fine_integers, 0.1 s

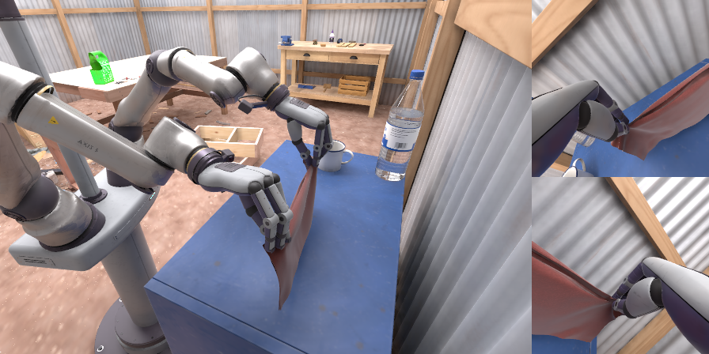R 638 -357 160, 47 -41 -78, 74 -30 61, 0, tips 16 44 137, 23 57 139, 6 57 138, -12 53 134. L 700 -106 160, 23 -7 -97, -93 27 -24, 0, tips 17 -42 138, 23 -56 138, 5 -54 137, -12 -53 134. Camera 658 -655 463, -11 83 -54, 99 12 -2
63792,-35734,15964,21095,13106,2597,0,1609,4394,13713,2292,5743,13858,550,5712,13835,-1192,5285,13393,69973,-10617,15984,-17989,23840,-2929,0,1665,-4231,13758,2281,-5626,13847,550,-5432,13724,-1191,-5274,13388

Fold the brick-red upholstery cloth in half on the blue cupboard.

63879,-35772,16006,21050,13071,2633,0,2113,7937,11952,2089,3614,12853,550,4589,13236,-1237,5276,13395,70144,-10579,15989,-17971,23801,-2966,0,2063,-7909,11976,2081,-3327,12747,550,-4527,13203,-1236,-5265,13390
